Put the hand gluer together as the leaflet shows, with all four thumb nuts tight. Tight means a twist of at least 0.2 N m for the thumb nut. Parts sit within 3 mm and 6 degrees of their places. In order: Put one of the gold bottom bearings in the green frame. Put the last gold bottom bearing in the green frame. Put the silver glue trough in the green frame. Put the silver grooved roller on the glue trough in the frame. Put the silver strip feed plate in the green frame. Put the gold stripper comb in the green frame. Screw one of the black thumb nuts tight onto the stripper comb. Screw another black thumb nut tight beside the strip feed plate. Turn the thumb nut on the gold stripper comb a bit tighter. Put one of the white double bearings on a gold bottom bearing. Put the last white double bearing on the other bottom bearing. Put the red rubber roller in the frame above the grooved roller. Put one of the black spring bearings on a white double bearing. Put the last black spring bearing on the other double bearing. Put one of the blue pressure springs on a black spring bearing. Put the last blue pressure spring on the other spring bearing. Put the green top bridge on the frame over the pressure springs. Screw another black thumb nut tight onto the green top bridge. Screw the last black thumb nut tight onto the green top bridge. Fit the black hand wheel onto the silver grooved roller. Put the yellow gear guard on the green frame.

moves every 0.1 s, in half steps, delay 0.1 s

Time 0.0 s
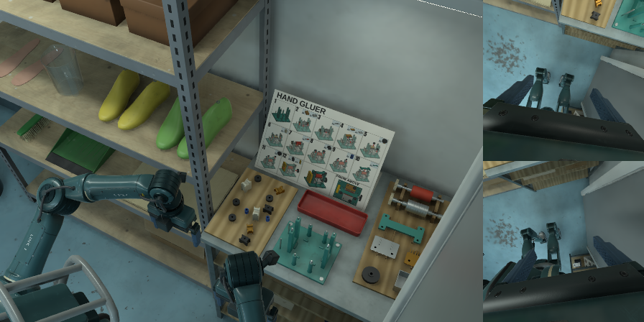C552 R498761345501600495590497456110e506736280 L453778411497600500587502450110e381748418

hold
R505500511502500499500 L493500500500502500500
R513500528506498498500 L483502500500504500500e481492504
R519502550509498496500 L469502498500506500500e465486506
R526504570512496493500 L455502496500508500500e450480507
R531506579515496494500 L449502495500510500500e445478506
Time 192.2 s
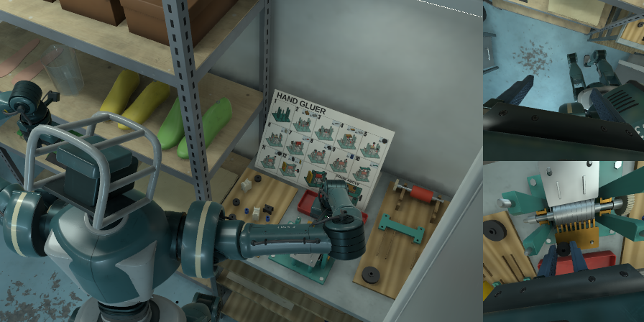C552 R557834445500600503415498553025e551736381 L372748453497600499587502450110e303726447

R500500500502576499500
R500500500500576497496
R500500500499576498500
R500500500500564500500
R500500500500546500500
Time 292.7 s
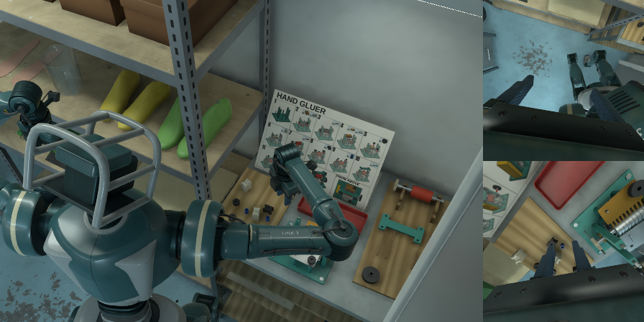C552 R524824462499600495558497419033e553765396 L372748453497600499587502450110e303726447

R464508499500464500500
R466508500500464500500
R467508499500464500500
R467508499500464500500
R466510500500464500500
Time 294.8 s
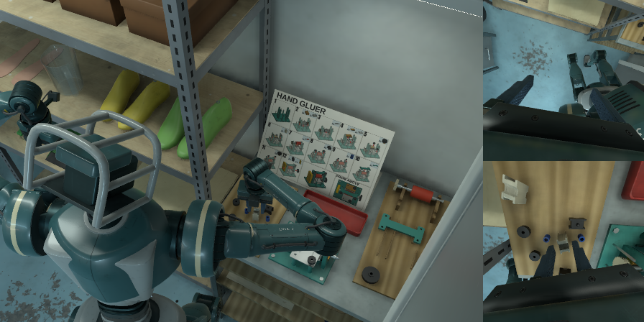C552 R507841464503600496599497483033e548778406 L372748453497600499587502450110e303726447

R500514500
R500510500
hold
hold
hold
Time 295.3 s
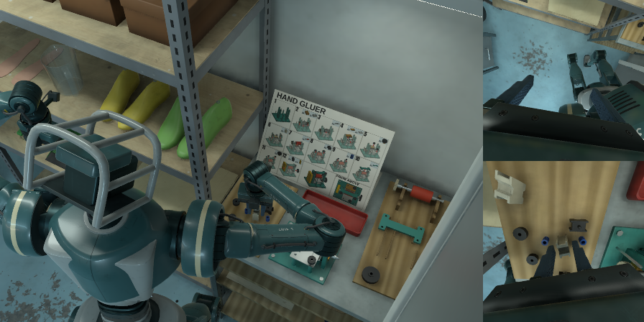C552 R507844464503600496599497484033e548779406 L372748453497600499587502450110e303726447

R500498500500500500495
hold
hold
R501500502500500500495
hold
R500500500500500500495
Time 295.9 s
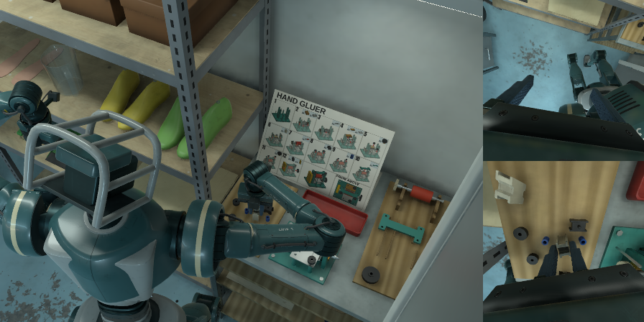C552 R507844464503600496599497484023e548779406 L372748453497600499587502450110e303726447

hold
R500500500500500500495
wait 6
R500502500
hold
hold
R500488500
R502470499
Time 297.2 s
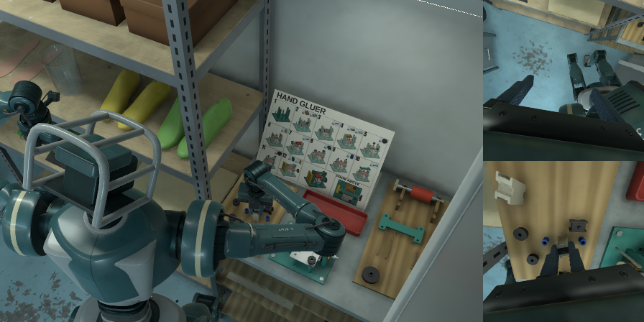C552 R507844464503600496599497484019e548778406 L372748453497600499587502450110e303726447

R503448498
R507436492500502500500
R514434485500506500500
R521438477498510501500
R524440475498512501500
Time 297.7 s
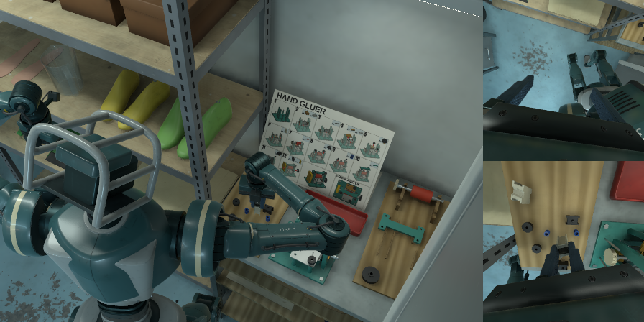C552 R509828461503600497598497481019e551771402 L372748453497600499587502450110e303726447

R526442474500514500500
R527444473500514500500
R531448468498512501500
R538460460498514501500
R544470455500516500500
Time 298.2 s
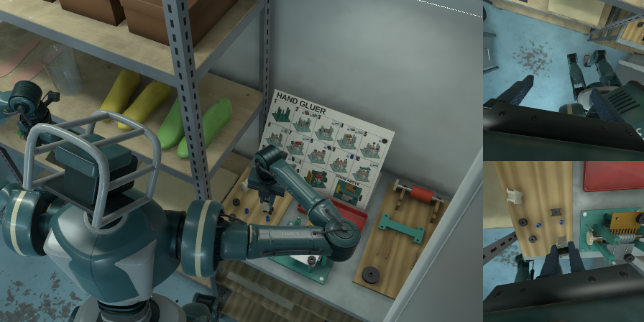C552 R517813453502600496595497469019e554758389 L372748453497600499587502450110e303726447

R547474453500516500500e495444429
R546476454500514500500
R550484456500512500500
R549492459497508500500
R544500468497504500500
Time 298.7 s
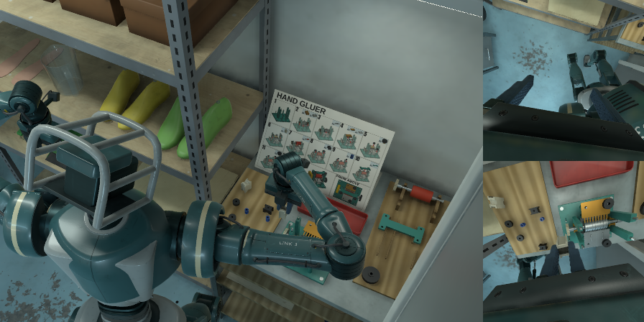C552 R530808440501600496590497457019e550743371 L372748453497600499587502450110e303726447

R533506481
R517512490
R505514496
R502514499
R500514500
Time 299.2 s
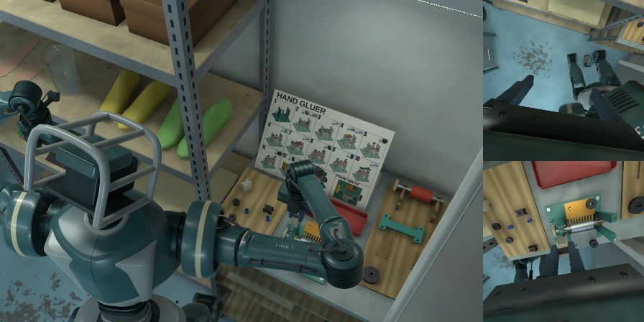C552 R535810436501600495590497456019e549740368 L372748453497600499587502450110e303726447

R501510502
hold
hold
hold
R500500500503502500500
R498500501
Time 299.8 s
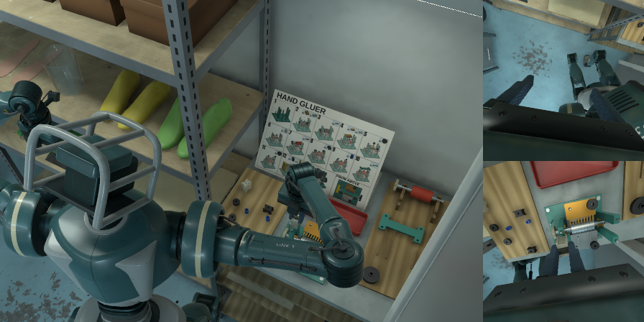C552 R535812437501600495590497456019e549740368 L372748453497600499587502450110e303726447

hold
R498500501500502500500
R500502500
R500506500
R500508500
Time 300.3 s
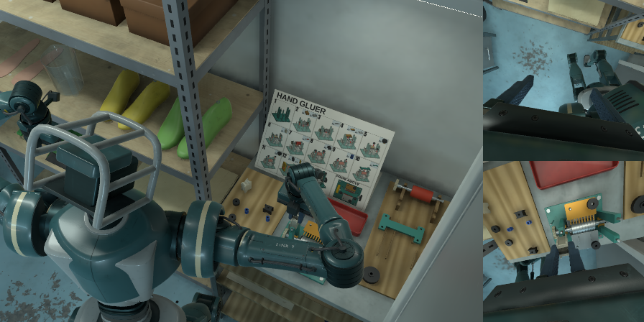C552 R535812437501600496589497454019e549740368 L372748453497600499587502450110e303726447

R500508500
R500510500
R499512498
R499512498
R500510500
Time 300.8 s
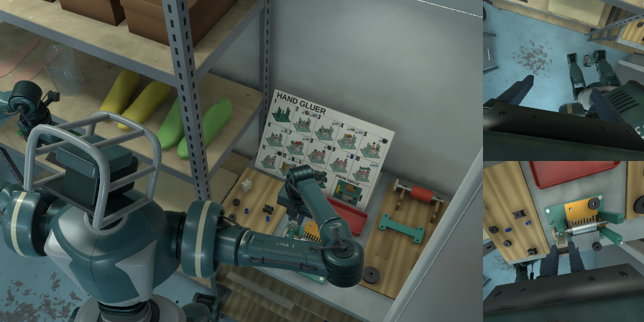C552 R535815436501600496589497454019e549741368 L372748453497600499587502450110e303726447

R498510501
R498510501
R498510501
R498512501
R498512501
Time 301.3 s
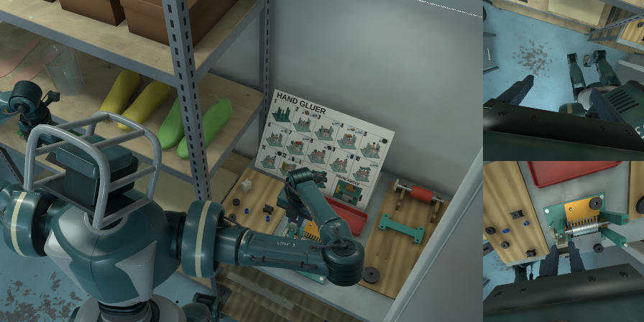C552 R535818437501600496589497454019e550741369 L372748453497600499587502450110e303726447

R498512501
R497512500
R498512501
R498510501
R498510501
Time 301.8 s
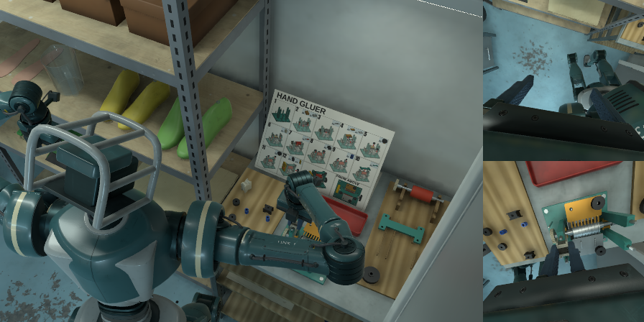C552 R535821437501600496589497454019e550742370 L372748453497600499587502450110e303726447

R498512501
R498512501
R498512501
R498512501
R498512501
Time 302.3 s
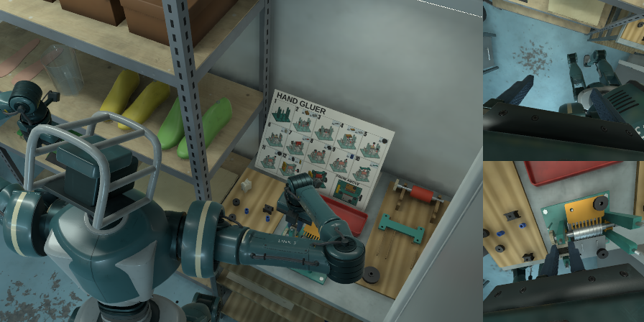C552 R535824437501600496589497454019e551743372 L372748453497600499587502450110e303726447

R498512501
R500512500
R500510500
R500510500
R498510501
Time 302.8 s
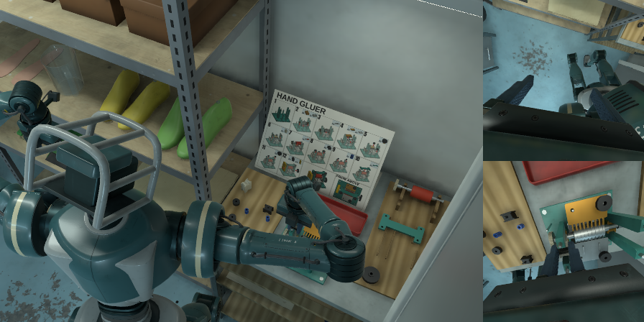C552 R535827437501600496589497454019e551743372 L372748453497600499587502450110e303726447

R498512501
R498510501
R500508500
R499506498
R499506498
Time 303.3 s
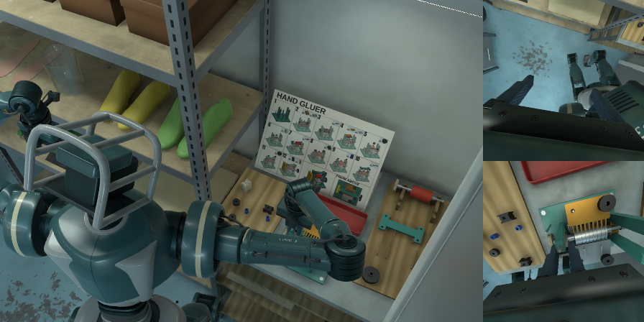C552 R535830436501600496589497454019e551744373 L372748453497600499587502450110e303726447

R500506500
R498506501
R498506501
R497506500
R498508501
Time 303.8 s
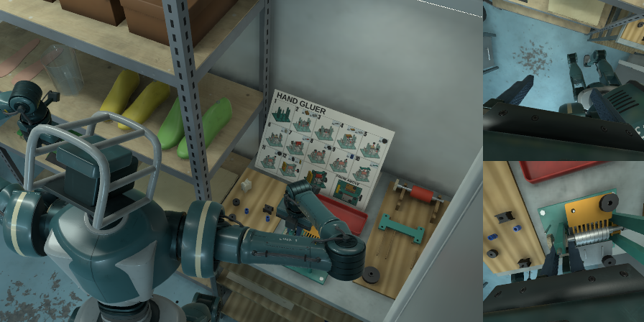C552 R535831436501600496589497454019e551745374 L372748453497600499587502450110e303726447

R498508501
hold
hold
R500500500
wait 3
R500500500500500500515
R500500500500500500513
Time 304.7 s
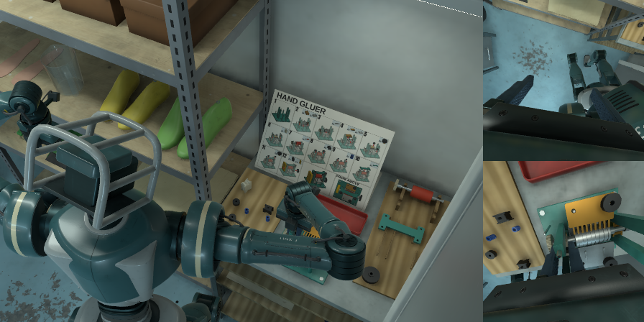C552 R535832436501600496589497454019e552745374 L372748453497600499587502450110e303726447

hold
hold
R500498500
R500486500
R500470500
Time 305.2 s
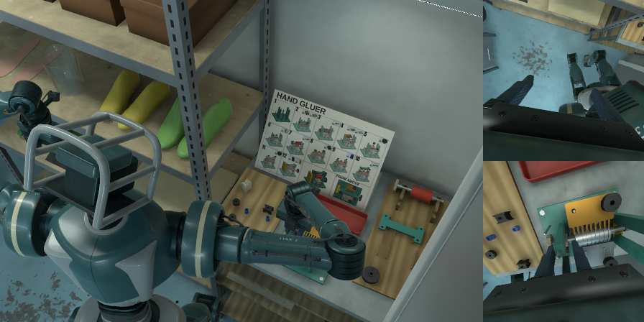C552 R535832436501600496589497454032e551745374 L372748453497600499587502450110e303726447

R500448500
R498432501
R487436512500502500500
R471448528500506500500
R463472544498508501500
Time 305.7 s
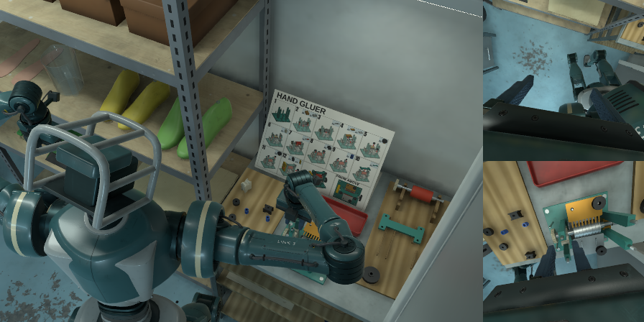C552 R533817438501600496588497453032e551743372 L372748453497600499587502450110e303726447

R459490555498510501500
R457504563500512500500
R458512565500512500500
R460516567500512500500
R460514567500512500500
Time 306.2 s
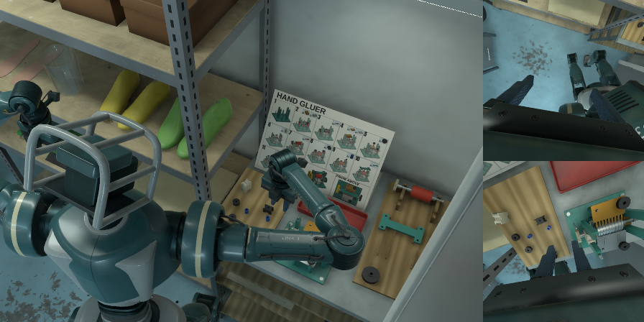C552 R521816454500600495583497445032e554762392 L372748453497600499587502450110e303726447

R458512565500512500500
R458512565500512500500
R458514565500512500500
R458514565502512499500e473532574
R460516564502510499500
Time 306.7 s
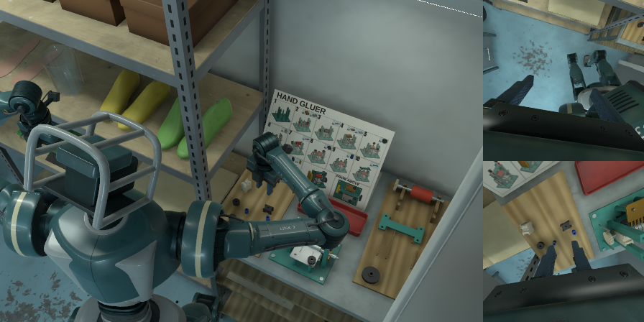C552 R510820472500600495576497435032e547775414 L372748453497600499587502450110e303726447

R463520562500510500500
R464532559500510500500
R466542555502508499500
R471548546503506500500
R477552537501506502500
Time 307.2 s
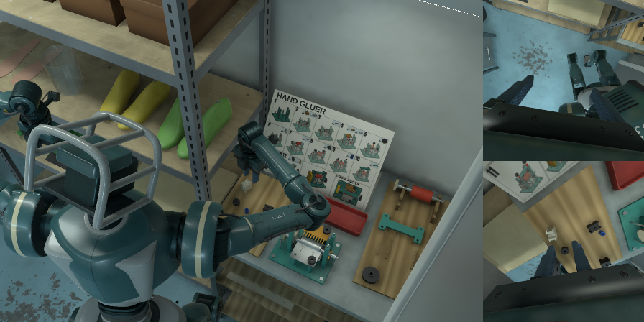C552 R499829489500600495570497428032e538783429 L372748453497600499587502450110e303726447

R485550523
R493540510
R498524501502500499500
hold
hold
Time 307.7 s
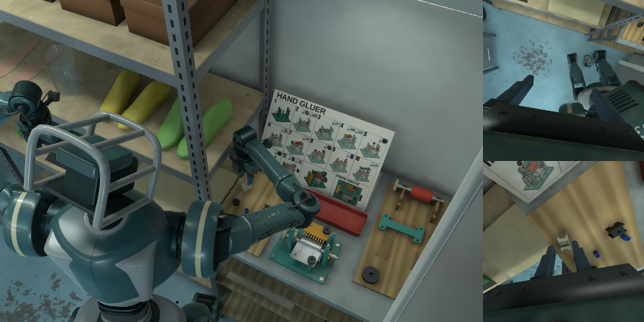C552 R497838492500600495569497427032e535786431 L372748453497600499587502450110e303726447

hold
R500502500
R500506500500498500500
R500510500
R502512499500498500500
R502512499500496500500
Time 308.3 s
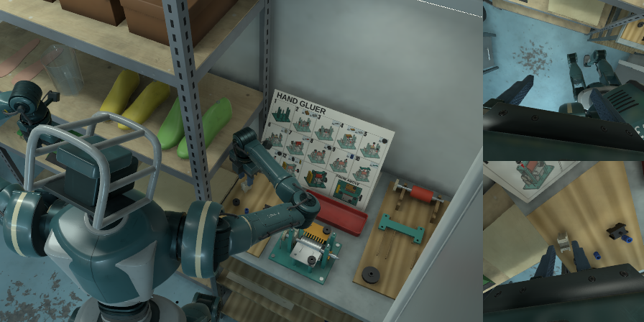C552 R497840492500600495569497428032e535787431 L372748453497600499587502450110e303726447

R502512499
R502512499500498500500
R502512499500498500500
R500510500500498500500
R500508500500498500500
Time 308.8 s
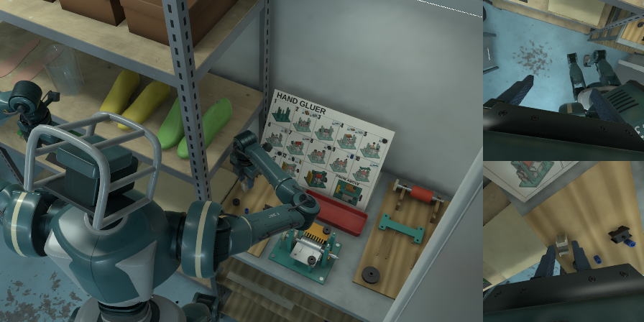C552 R497843491500600495571497430032e535788430 L372748453497600499587502450110e303726447

hold
hold
R500500500
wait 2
R500500500500500500495
hold
R500500500500500500495
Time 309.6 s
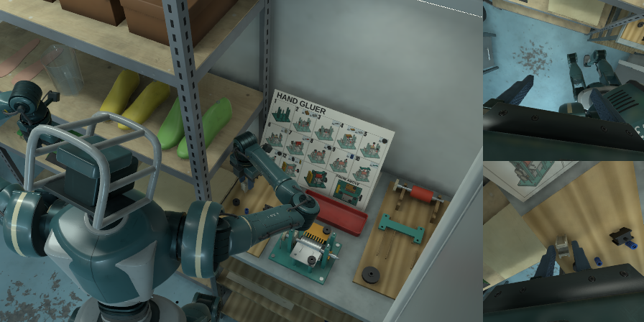C552 R497844491500600495572497430027e535788430 L372748453497600499587502450110e303726447

hold
R500500500500500500495
hold
R500500500500500500495
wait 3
R502484499
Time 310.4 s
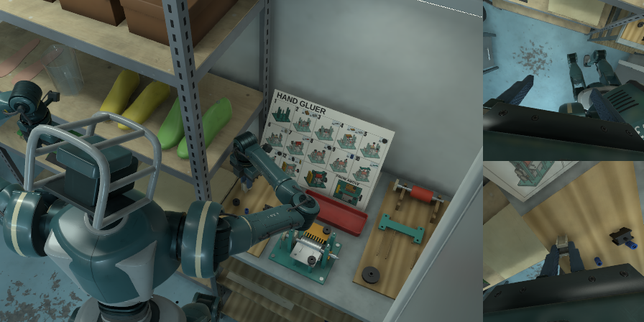C552 R497844491500600495572497430019e535788430 L372748453497600499587502450110e303726447

R506468495
R515450487
R523442478500498500500
R529438469500496500500
R533440464500496500500
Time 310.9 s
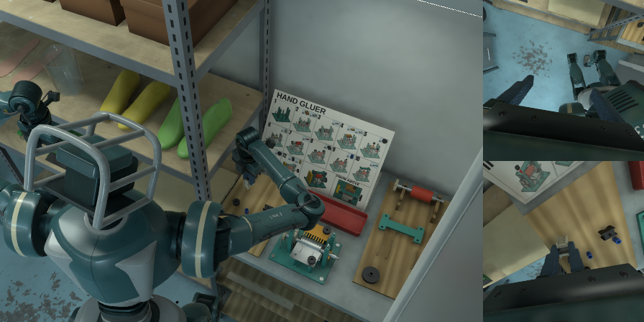C552 R501832488500600495572497431019e540782426 L372748453497600499587502450110e303726447

R536444461498496501500
R539450459498496501500
R544458455500494500500
R548466450500492500500
R547472446497492500500
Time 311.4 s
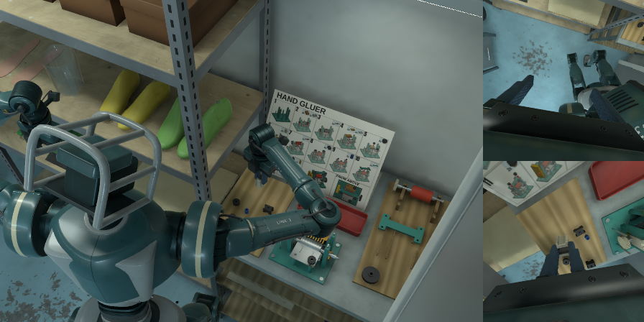C552 R512819476500600496576498435019e549773413 L372748453497600499587502450110e303726447

R547472446497492500500
R547472449500492500500
R547470449500492500500
R547470449500492500500
R547470449498492501500
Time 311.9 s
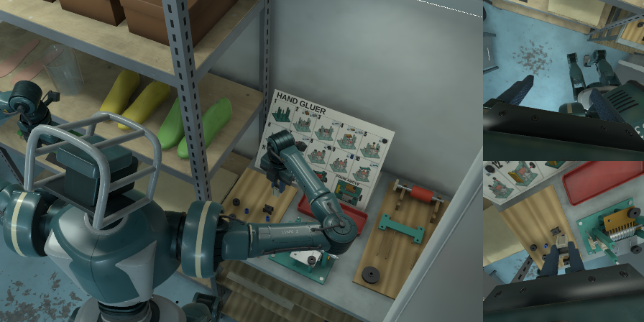C552 R525811462500600496580497441019e554761394 L372748453497600499587502450110e303726447

R547476446498492501500
R549484445500492500500
R547494443500492500500
R546498441499492498500
R548498440499492498500
